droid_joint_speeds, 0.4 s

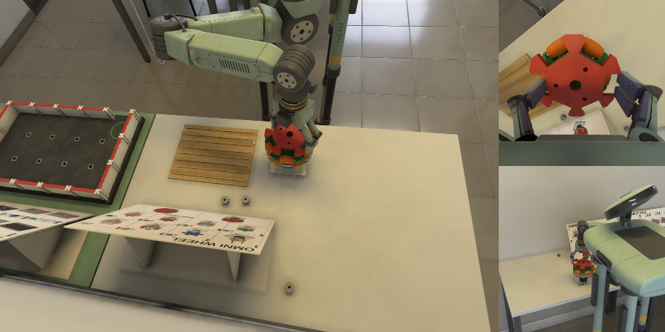R joints 64 102 -70 132 -68 96 -78, 555 29 136, 0 0 -100, 50 87 0, 108. Torso joints 614. Base. Camera 1018 71 838, -45 -18 -88, -17 98 -12

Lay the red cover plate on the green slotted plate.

[0.00, -0.01, -0.04, 0.03, -0.05, -0.02, 0.01, 0.18, 0.000, 0.000, 0.000, 0.000]
